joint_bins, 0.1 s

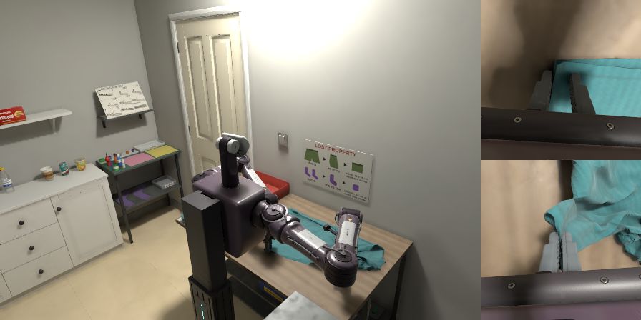R joints 106 104 -108 130 -76 5 26, 331 -346 132, 15 26 -96, 99 -1 15, 3. L joints 93 13 -119 118 -63 -10 119, 302 28 18, 0 0 -100, 96 30 0, 22. Torso joints 723. Base. Camera -697 -884 1100, 63 68 -39, 71 -70 -7

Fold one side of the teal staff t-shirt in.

128 128 128 128 128 128 128 2 128 128 128 128 128 128 128 26 128 128 128 128
